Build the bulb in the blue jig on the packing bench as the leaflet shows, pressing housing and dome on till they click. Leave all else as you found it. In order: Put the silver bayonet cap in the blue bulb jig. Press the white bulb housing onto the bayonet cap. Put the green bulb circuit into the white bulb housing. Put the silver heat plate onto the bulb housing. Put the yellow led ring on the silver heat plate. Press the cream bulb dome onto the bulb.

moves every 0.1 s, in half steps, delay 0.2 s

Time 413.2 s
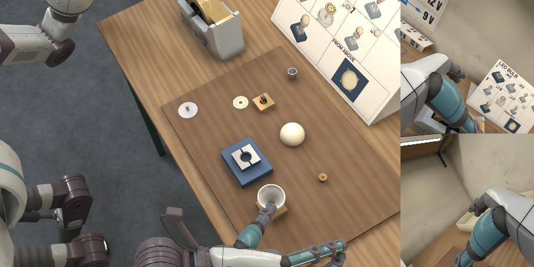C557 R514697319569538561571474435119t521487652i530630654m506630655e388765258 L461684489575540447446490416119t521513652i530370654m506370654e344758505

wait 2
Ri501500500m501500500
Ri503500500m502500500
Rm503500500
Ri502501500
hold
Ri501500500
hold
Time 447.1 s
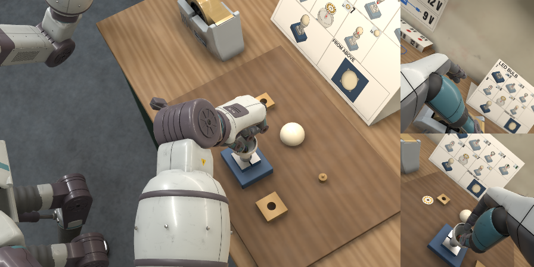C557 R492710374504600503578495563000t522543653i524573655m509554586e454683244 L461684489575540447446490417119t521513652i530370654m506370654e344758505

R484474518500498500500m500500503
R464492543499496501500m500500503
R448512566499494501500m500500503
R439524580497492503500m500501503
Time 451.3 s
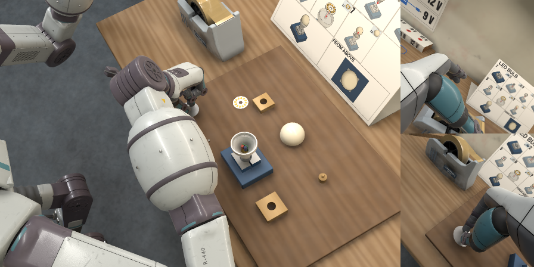C557 R461725411500600501567499574000t521545653i525568655m509554585e477698283 L461684489575540447446490417119t521513652i530370654m506370654e344758505

R556442435e470448419
R556444432m500500497
R557450431m500501498
R560452430
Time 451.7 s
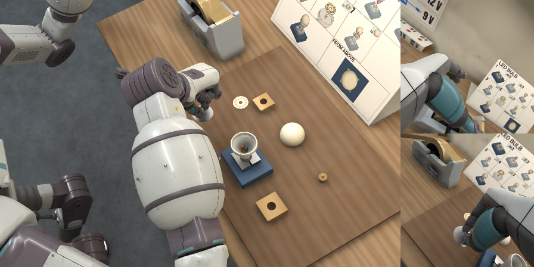C557 R471715400500600501567499574000t521545653i525568655m509554581e473690271 L461684489575540447446490417119t521513652i530370654m506370654e344758505

R563456427
R559462426e453468433
R553474432e456472444
R545490444
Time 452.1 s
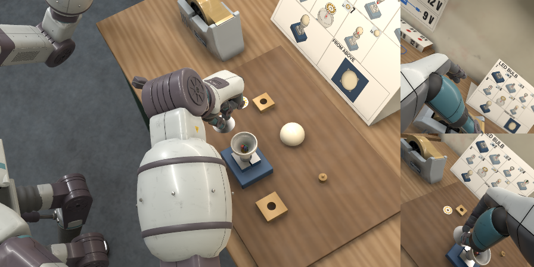C557 R484705384500600501567500574000t521545653i525568655m509555580e464683255 L461684489575540447446490417119t521513652i530370654m506370654e344758505

R531506463
R516514482497500500500
R507514495
hold
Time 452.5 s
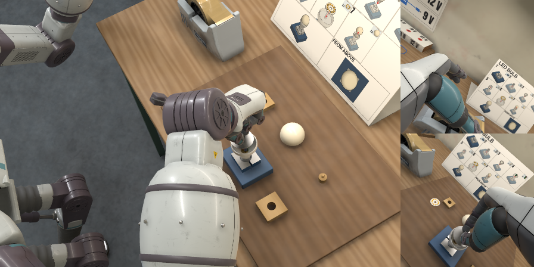C557 R492704374500600500567500574000t521545653i525568655m509555580e455680244 L461684489575540447446490417119t521513652i530370654m506370654e344758505

hold
hold
R497502500
R497504503t504509498i501491497m500501499
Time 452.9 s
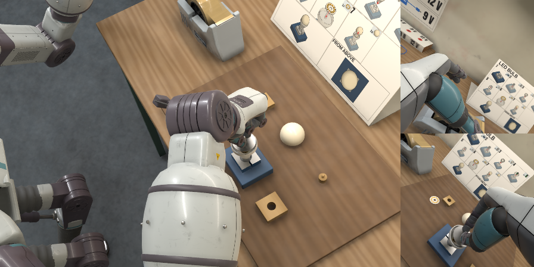C557 R493705374500600500567500574000t521545653i525568655m509555580e455680245 L461684489575540447446490417119t521513652i530370654m506370654e344758505

R499506501
R500508503
R501508501501500499500
R501508501
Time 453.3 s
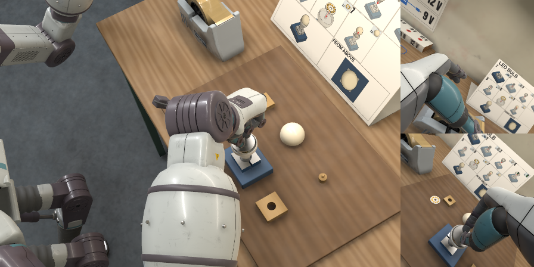C557 R492706374500600499567500574000t522545653i525568655m509556579e455680245 L461684489575540447446490417119t521513652i530370654m506370654e344758505

R500508500
R500510500
R500510500
R500510500
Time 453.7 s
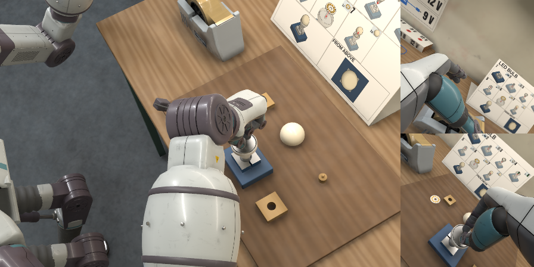C557 R492708374501600500567500574000t522545653i525568655m509556579e455681244 L461684489575540447446490417119t521513652i530370654m506370654e344758505

hold
R500502500
R500500500
hold
hold
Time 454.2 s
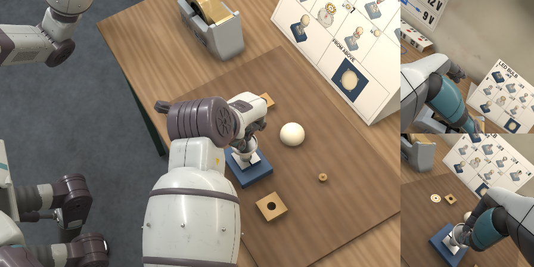C557 R492709374501600500567500574000t522545653i525568655m509556579e455682244 L461684489575540447446490417119t521513652i530370654m506370654e344758505

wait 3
Rt501506498i501494498
Rt500502500i500499500
Rt500499500i500501500
hold
Rt501499500i500501500
Rt501499500i500501500
Rt501497500i500503500
Rt500497500
Ri499503500m500500502
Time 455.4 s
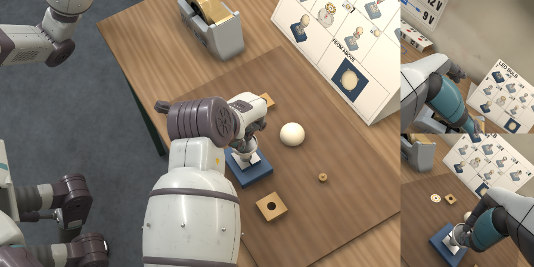C557 R492709374501600500567500574001t523542654i525571655m509556579e455682244 L461684489575540447446490417119t521513652i530370654m506370654e344758505

Rt499501500i499502500m500498505
Rm500498509
Rm500499505
Rm500500503
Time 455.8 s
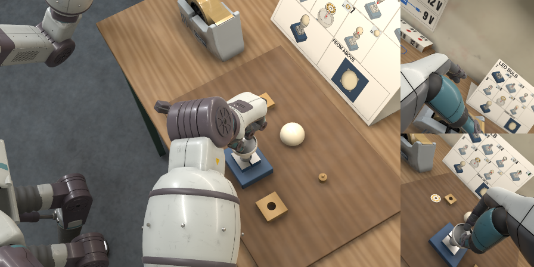C557 R492709374501600500567500574003t522541654i524574655m509554584e455682244 L461684489575540447446490417119t521513652i530370654m506370654e344758505

Rm500500503
hold
R500496500m500500503
R500480500m500500503
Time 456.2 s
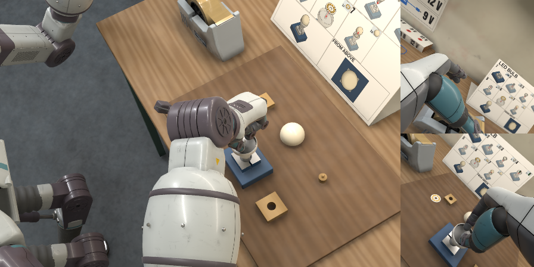C557 R492709374501600500567500574002t522541654i524574655m509554589e455682244 L461684489575540447446490417119t521513652i530370654m506370654e344758505

R499464510500498500500
R499458534m500500503
R501462555499496501500t500501500
R502470561499496501500
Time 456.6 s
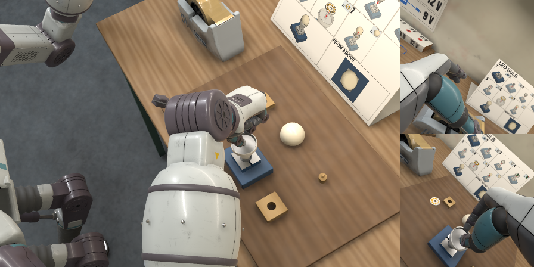C557 R492704376501600500567499575002t522541654i524574655m509554592e456681245 L461684489575540447446490417119t521513652i530370654m506370654e344758505

R498480550500496500500
R497488527
hold
hold
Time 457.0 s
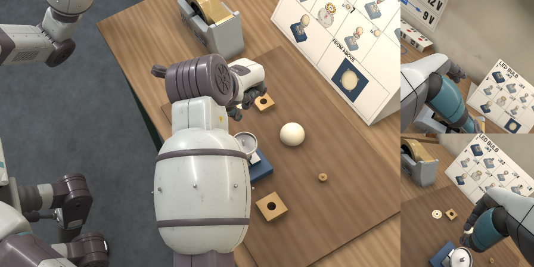C557 R492698387500600500565500576001t522542654i524574655m509554593e467682258 L461685490575540447446490416119t521513652i530370654m506370654e344758505

hold
Ri500501500
Rt499491502i499512502
Rt499473503i498531502
Rt500460501i498545499
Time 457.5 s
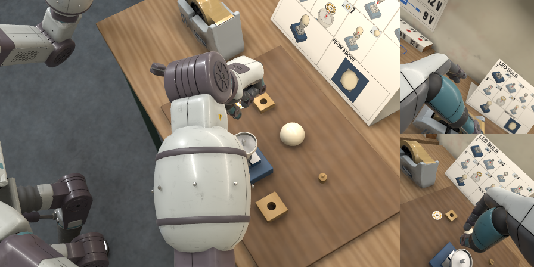C557 R492698387500600500565500576001t522542654i524574655m509554593e467682258 L461684489575540447446490417119t521513652i530370654m506370654e344758505

Rt501459497i499538496
Rt501468495i500525495
Rt500482496
hold
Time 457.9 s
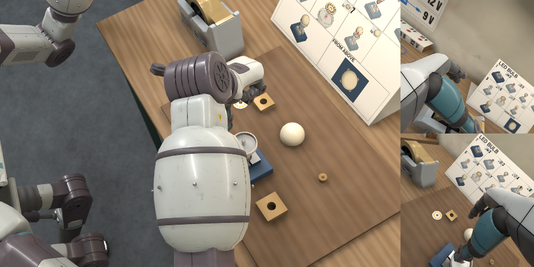C557 R492698387500600500565500576069t522499655i522622655m509554593e467682258 L461684489575540447446490417119t521513652i530370654m506370654e344758505

hold
hold
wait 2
R498506511t500505502i500494502
R498516526t500510502i500490502
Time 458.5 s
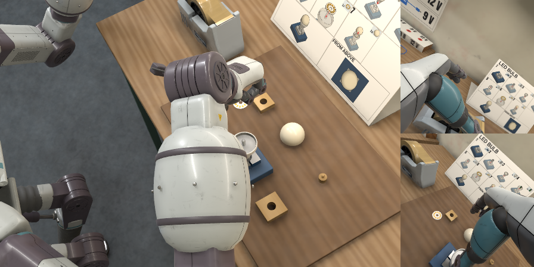C557 R492698387500600500565500576085t521486652i522629653m509554593e467682258 L461684489575540447446490417119t521513652i530370654m506370654e344758505

R499532543t500512501i500487501e520512532
R501546552t500512500i500488500
R499556561t500510500i500490500
R499564567t500510500i500490500
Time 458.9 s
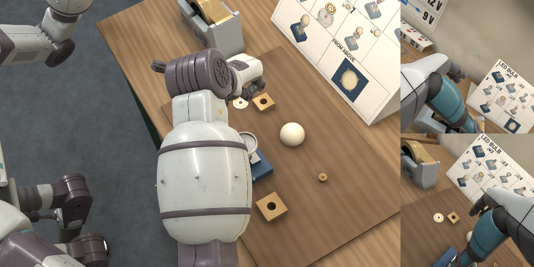C557 R492702392500600500565500576070t522496654i522618655m509554593e469683262 L461684489575540447446490416119t521513652i530370654m506370654e344758505

R499568569t500510499i500490495
R499570567t500510495i500490490
R497562557t501510488i502491485e514534545
R497552545t502510483i501496492e510522533
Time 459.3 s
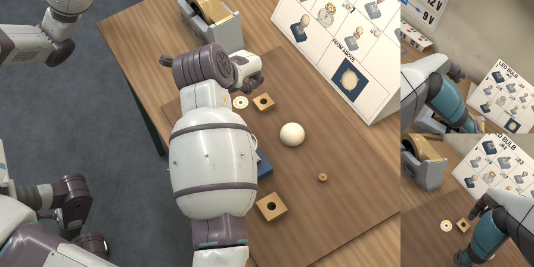C557 R492717408500600500565501576047t522511653i522602652m509554593e476693278 L461684489575540447446490416119t521513652i530370654m506370654e344758505

R496538529i502497492e504520522
R498528517t501504491i501498496e501518511
R499514507t501501497i501498496
R499506501t501501498i500499498
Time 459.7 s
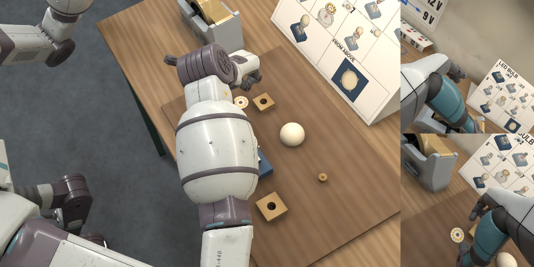C557 R491727416500600500565500576031t524523636i524594638m509554593e477698283 L461684489575540447446490416119t521513652i530370654m506370654e344758505

hold
hold
R503512500t499500500
R503524500
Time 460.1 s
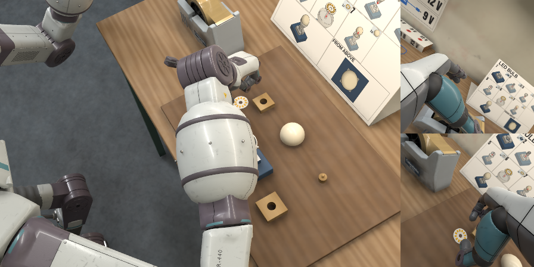C557 R491728417500600500565500576029t525524633i524592635m509554593e477698283 L461684489575540447446490417119t521513652i530370654m506370654e344758505

R503538500
R503540500
R500532500
R499520501
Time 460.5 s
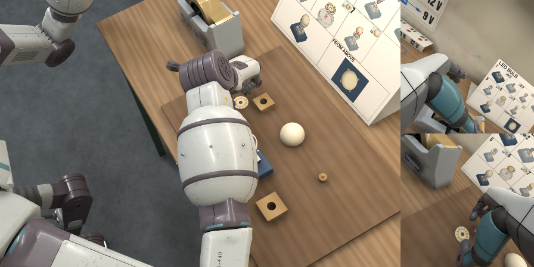C557 R491733417500600500565500576029t524524633i524592635m509554593e476700283 L461684489575540447446490417119t521513652i530370654m506370654e344758505

hold
hold
hold
Rt500503500i500496500
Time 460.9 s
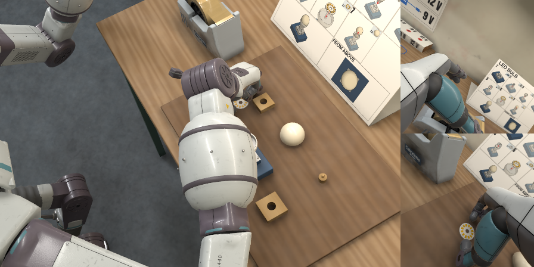C557 R492738417500600500565500576029t524524633i524592635m509554593e475703283 L461684489575540447446490417119t521513652i530370654m506370654e344758505

Rt500504500i501495500
Rt500504500i501495500
Rt500504500i501495500
Rt500503500i500495500
Rt500503500i500495500
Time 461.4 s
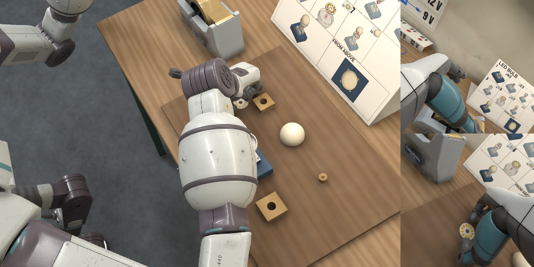C557 R491738417500600500565500576023t524527633i525588635m509554593e475703283 L461684489575540447446490417119t521513652i530370654m506370654e344758505

Rt500503500i500495500
Rt500503500i501495500
Rt500499499i500499499m500500499
R500502500t500502498i500497498m500500497
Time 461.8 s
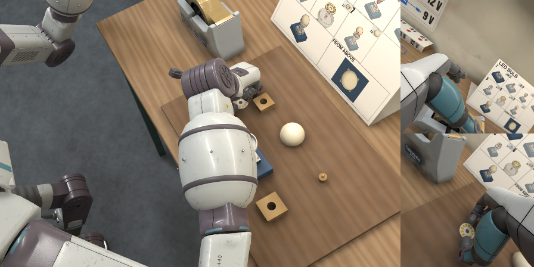C557 R491737417500600500565500576017t524531634i526582636m509554593e475703283 L461684489575540447446490417119t521513652i530370654m506370654e344758505

R500504500m500499496
Rt500504499i500496499m500500496
Rt500503499i501496499m500500496
R500504500m500500496
Rm500500496
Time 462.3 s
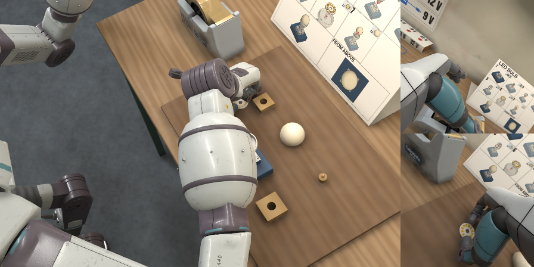C557 R491738417500600500565500576016t524531633i526582635m509554589e475703283 L461684489575540447446490417119t521513652i530370654m506370654e344758505

hold
Rm500500497
hold
Rm500501497
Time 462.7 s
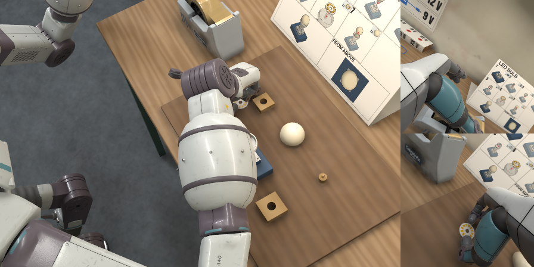C557 R491738417500600500565500576016t524532633i526583635m509554583e475703283 L461684489575540447446490417119t521513652i530370654m506370654e344758505

R500500500
R500494500
R500480497
R498464487
R498450469
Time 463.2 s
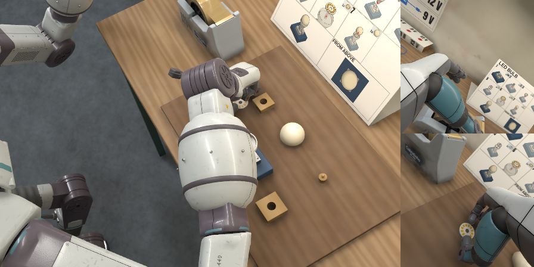C557 R491737417500600500565500576017t525532633i526583636m509555581e475703283 L461684489575540447446490417119t521513652i530370654m506370654e344758505

R500442449
R501438433
R503438425e475456429
R504438418e469450426
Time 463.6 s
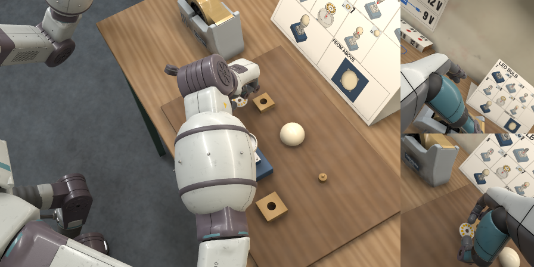C557 R491728411501600500565499576017t525532633i526583636m509555581e474698277 L461684489575540447446490417119t521513652i530370654m506370654e344758505

R504442415
R504448415
R504456415
R503466422
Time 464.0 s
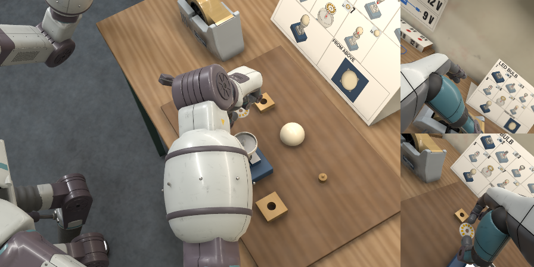C557 R492715394501600500565499576017t525532633i526583636m509555581e468689261 L461684489575540447446490417119t521513652i530370654m506370654e344758505

R502478435
R502494453
R501508472
R501510487
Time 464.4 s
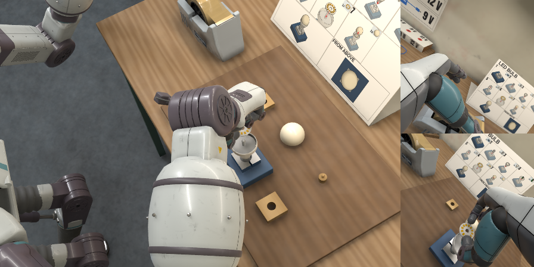C557 R492707377501600501565499576017t525532633i526583636m509555581e457683247 L461684489575540447446490417119t521513652i530370654m506370654e344758505

R500506497
hold
hold
hold
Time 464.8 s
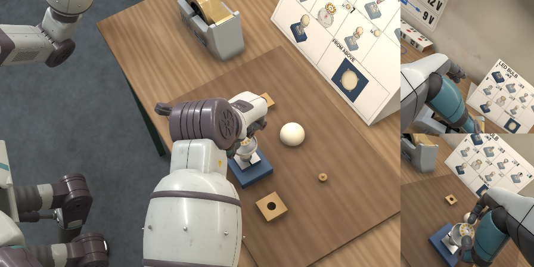C557 R493708374500600500565500576017t525532633i526583636m509555581e454682244 L461684489575540447446490417119t521513652i530370654m506370654e344758505

R500502500
R500504500
R500506500
R500508500
R500510500
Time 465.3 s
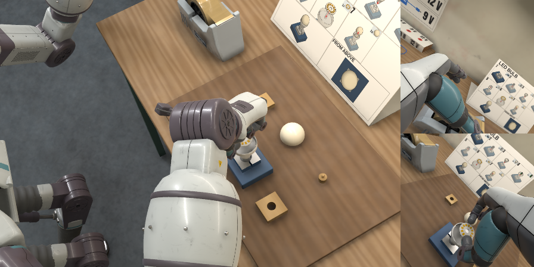C557 R492709374500600500565500576017t525532633i526583636m509555581e454683244 L461684489575540447446490417119t521513652i530370654m506370654e344758505

R500510500
R500508500
R500508500e499494499
R500510500
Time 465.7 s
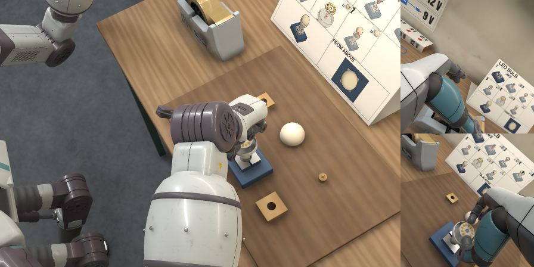C557 R492711374500600500565500576017t525532633i526583636m509555581e454683243 L461684489575540447446490417119t521513652i530370654m506370654e344758505

R500508500
R500508500
hold
hold
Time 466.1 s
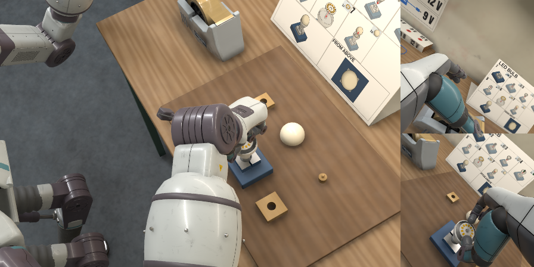C557 R493713374500600500565500576017t525532633i526583636m509555581e453683243 L461684489575540447446490417119t521513652i530370654m506370654e344758505

hold
Rt500501500i500497499
Rt499500500i500499500
Rt500499500i500501500
hold
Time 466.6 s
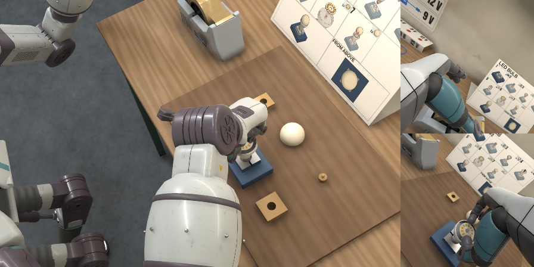C557 R493713374500600500565500576017t524532634i526583636m509555581e453683243 L461684489575540447446490417119t521513652i530370654m506370654e344758505

Rt500498500i500502500
Rt500496500i499505500m500499505
Rt500496500i499505500m500500507
Rt500498500m500500508
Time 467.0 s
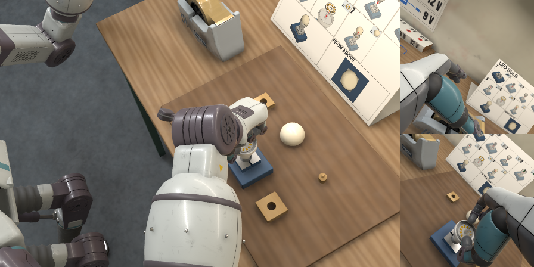C557 R493713374500600500565500576019t524530633i526584636m509555581e453683243 L461684489575540447446490417119t521513652i530370654m506370654e344758505

Ri500502499m500500507
hold
hold
hold
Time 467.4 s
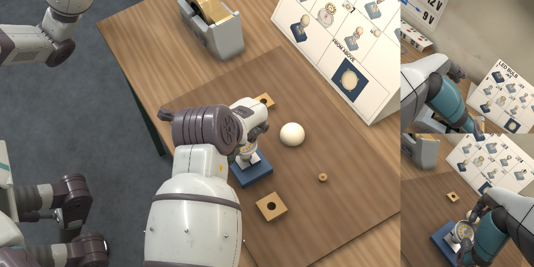C557 R493713374500600500565500576024t524527633i525589635m509554591e453683243 L461684489575540447446490417119t521513652i530370654m506370654e344758505

R501486501m500500501
R507470504
R526462516
R545464527
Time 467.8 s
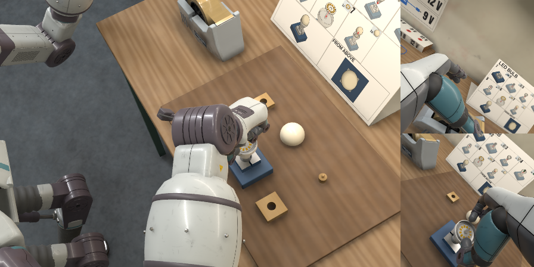C557 R493711374500600500565500576024t524527633i525589635m509554593e454682244 L461684489575540447446490417119t521513652i530370654m506370654e344758505

R550472532
R541480526
R523488513
hold
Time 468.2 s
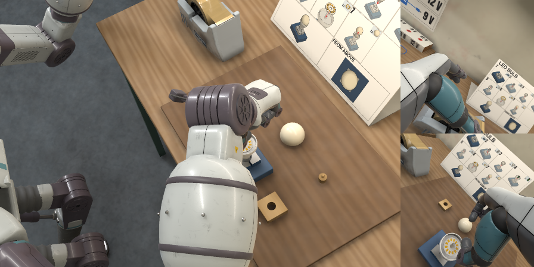C557 R502704379500600500565500576024t524527633i525589635m509554593e462683252 L462685489575540447446490416119t521513652i530370654m506370654e344758505

hold
hold
Ri500500501
Rt500497504i500504507m500500505
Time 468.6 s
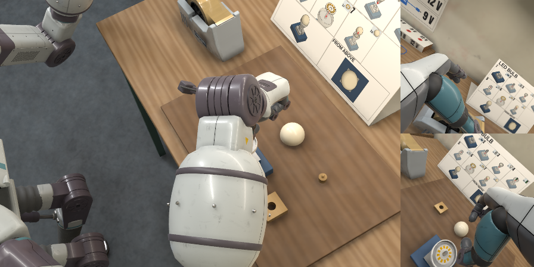C557 R503703380500600500565500576024t524527633i525590635m509554593e462683253 L461684489575540447446490417119t521513652i530370654m506370654e344758505

Rt500487515i501517517m498507527
Rt502472519i502531517m498535552
Rt501468513i505533509m501565552
Rt497475504i503517502m504561532
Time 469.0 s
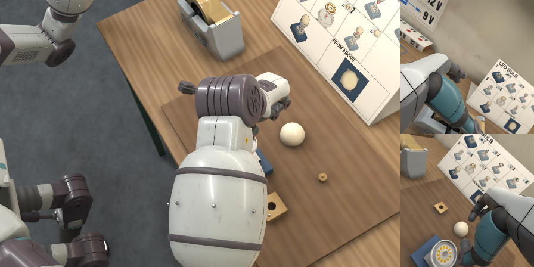C557 R503703380500600500565500576032t524523640i525597645m507554603e462683253 L461684489575540447446490417119t521513652i530370654m506370654e344758505

Rt496487499i506506499m501538507
Rt497494499i505501500m500519500
hold
Ri501501500
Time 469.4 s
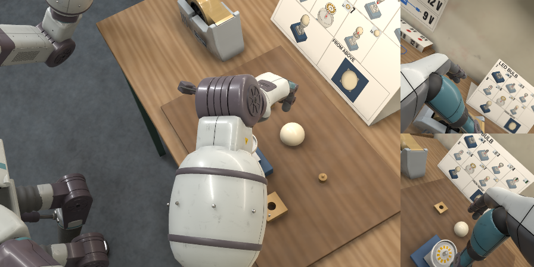C557 R503703380500600500565500576117t522488653i532628654m510622655e462683253 L461684489575540447446490417119t521513652i530370654m506370654e344758505

R501498501t500502501i500496501m500497500
R510492507t500505501i500492501m500493500
R522490514t500508501i500490501m500490500
R538500524t500510501i500490500m500490500e521500527
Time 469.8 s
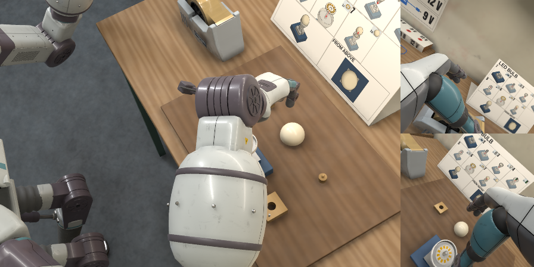C557 R504703380500600500565500576119t522487652i534627655m509628655e463683253 L461684489575540447446490417119t521513652i530370654m506370654e344758505

R553518531t500511501i500490500m500489500e524506536
R557544535i500490500m500489500
R551566533i500491500m500490500
R537572522t500502498i500497500m500495500
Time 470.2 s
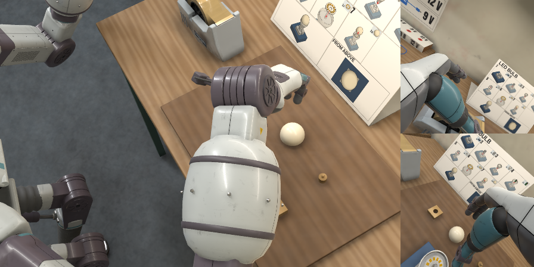C557 R513704386500600500565500576093t522501656i534613655m509614655e468685261 L461684489575540447446490416119t521513652i530370654m506370654e344758505

R520566513t500505499i500497500m500497500
R509548505i500501500m501500500
R501532501t500501500i500497499m500497499
R500516500t499500500i500500499m500499500
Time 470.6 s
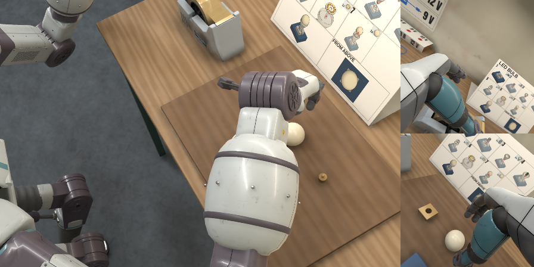C557 R519719390499600500565501576081t522506653i534607655m509607655e468691264 L461684489575540447446490417119t521513652i530370654m506370654e344758505

Rt500503500i500499500
Rt500504500i500499500m500499500
Rt500501500i500500501m501500500
R500502500t500502500i500498500m500499500
